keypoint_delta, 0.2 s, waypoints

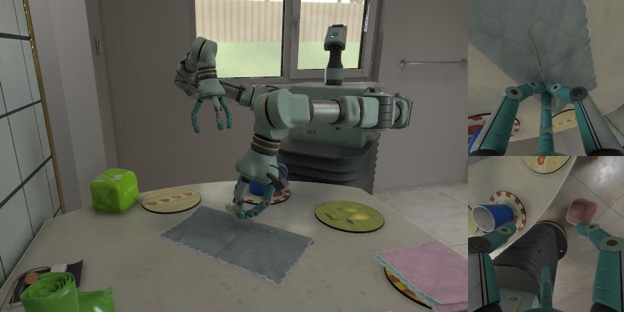R -61 223 1029, 14 97 -20, -29 23 93, 105, tips 0 -61 147, 53 30 146, -52 30 147. L 19 339 657, -28 96 0, -53 -15 -83, 1, tips 0 8 146, 7 -4 144, -8 -4 145. Camera 393, 0 30 95, 100 1 0

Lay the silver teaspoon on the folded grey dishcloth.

R500500500t500500500i500500500m499501500 L493519495501501502496500495t499489494i500506499m504507497
